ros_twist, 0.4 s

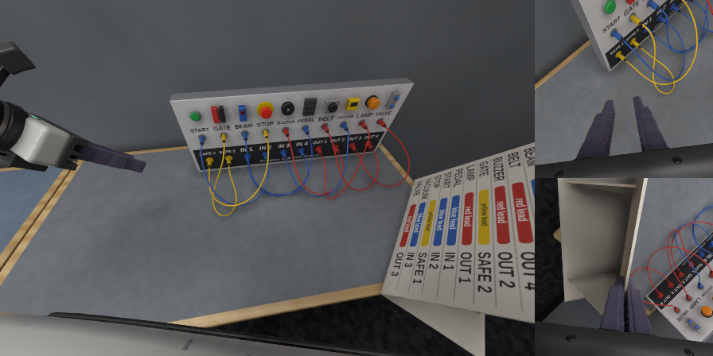R 372 -467 237, 42 32 -85, 44 75 50, 3. L 402 322 225, 50 -21 -84, -38 -92 0, 30. Base. Head 6 49. Camera 147 8 508, 65 7 -76, 10 -99 0

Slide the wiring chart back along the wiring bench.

right_twist: {linear: {x: -0.003, y: -0.001, z: 0.024}, angular: {x: 0.00, y: 0.01, z: -0.01}}
right_gripper: {position: 0.000}
left_twist: {linear: {x: 0.000, y: 0.000, z: 0.000}, angular: {x: 0.00, y: 0.00, z: 0.00}}
left_gripper: {position: 0.030}
cmd_vel: {linear: {x: 0.000, y: 0.000}, angular: {z: 0.000}}
head: {pan: 0.00, tilt: 0.00}
